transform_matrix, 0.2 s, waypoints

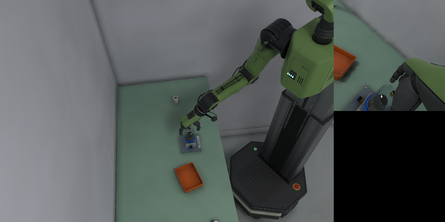R 447 -277 129, 0 0 -100, 93 -38 0, 52, tips 15 1 125, 15 92 125, 6 44 74, -10 40 66. Camera 966 388 1478, -30 -50 -81, -80 60 -7
matrix: 0.380 0.925 -0.004 0.447 0.925 -0.380 0.001 -0.277 -0.001 -0.004 -1.000 0.129; gripper: 0.052; thumb: 0.015 0.001 0.125; index: 0.015 0.092 0.125; middle: 0.006 0.044 0.074; ring: -0.010 0.040 0.066

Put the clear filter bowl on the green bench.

matrix: 0.378 0.926 -0.003 0.446 0.926 -0.378 0.000 -0.277 -0.001 -0.002 -1.000 0.130; thumb: 0.014 0.000 0.124; index: 0.016 0.093 0.125; ring: -0.010 0.040 0.065
